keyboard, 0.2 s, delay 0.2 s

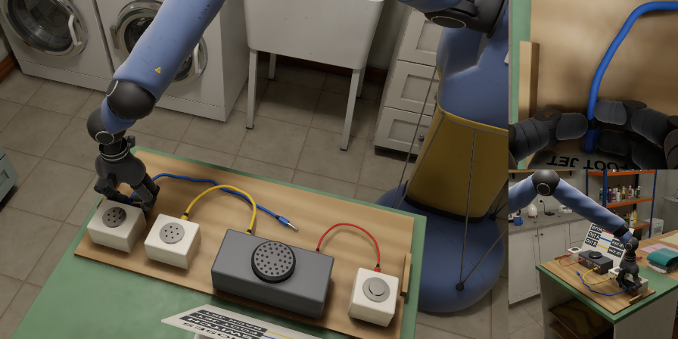R -289 966 690, 0 100 -1, 97 0 -22, 6, tips 0 -17 158, 15 9 160, -15 14 159. Base. Camera 1858, 0 77 64, 100 -1 0

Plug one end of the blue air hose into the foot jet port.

> d1 w2 x6
